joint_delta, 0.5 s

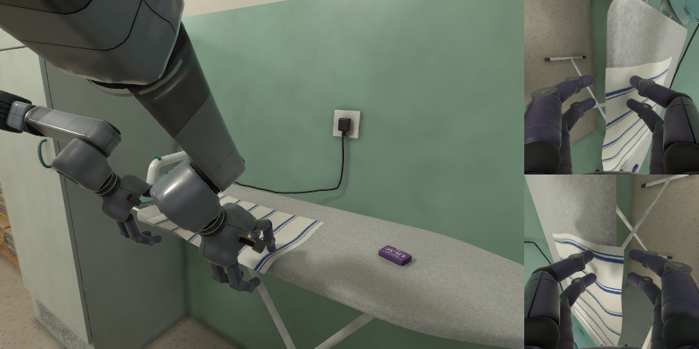R joints 9 101 -40 122 -143 27 65, 546 -407 880, 67 0 -74, -74 0 -67, 55, tips 22 -38 176, 22 37 176, -22 38 176, -22 -37 176. L joints 67 21 -93 109 -156 87 92, 546 -91 881, 67 0 -74, 74 0 67, 56, tips 22 38 176, 22 -37 176, -22 -37 176, -22 37 176. Torso joints 685. Camera 67 -763 1240, 79 55 -27, 58 -82 1

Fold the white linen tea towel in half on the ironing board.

R496480530484547519446486t500508498i500490498m500490498r500510498 L543497481482538477507490t500498500i500503500m500503500r500498500 T499
